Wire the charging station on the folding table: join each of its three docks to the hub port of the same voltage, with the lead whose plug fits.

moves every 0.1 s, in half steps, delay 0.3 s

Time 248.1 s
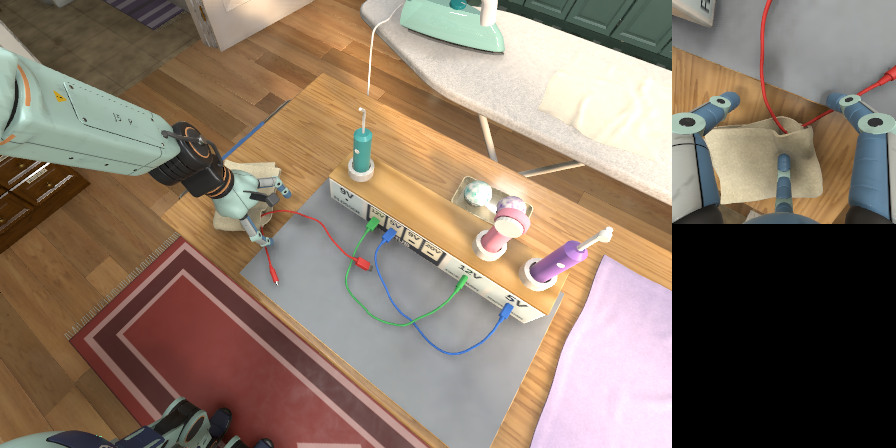C563 R457655337529595511429529436105t500438647i551530648m449529647e424524282

R496504501498502500500i499500500m501500500
R494504501t500504500i494497500m506497500
R494504501498502500500t500503500i498499500m501500500
R496504501498502500500t500503500i496497500m505498500
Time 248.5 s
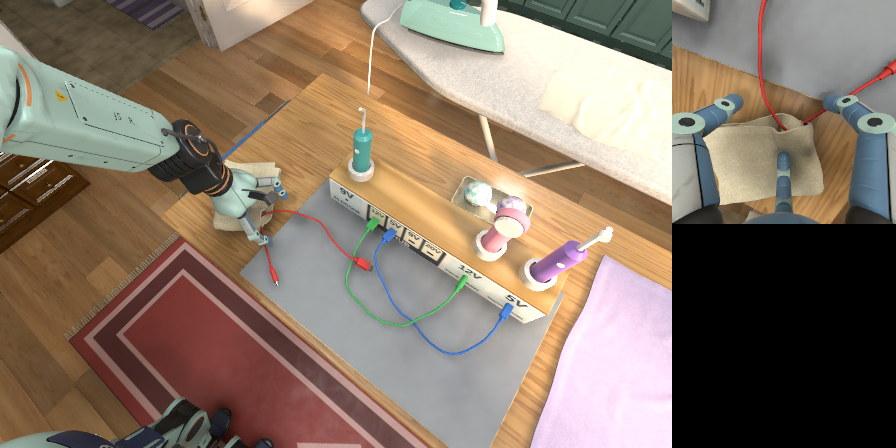C563 R456656337528595509428527436096t500443647i548528647m452527647e423525283

R496504503498502500500t500509500i490494499m512494499
R496502503496504501500t500503500i496498500m503499500
R496502501t500504500
R494504501498502500500i502501500
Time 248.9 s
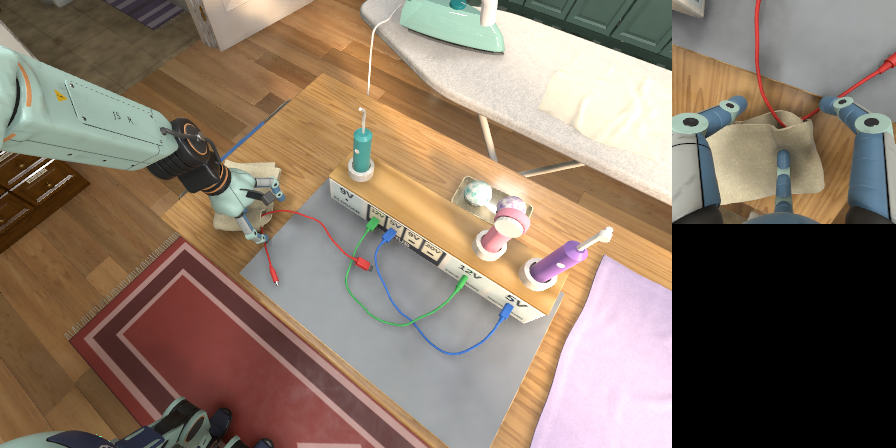C563 R455656337528596508427526437085t500448647i543525647m458524646e423526284

Rm497502501
Rm497503501
hold
Rm496503501
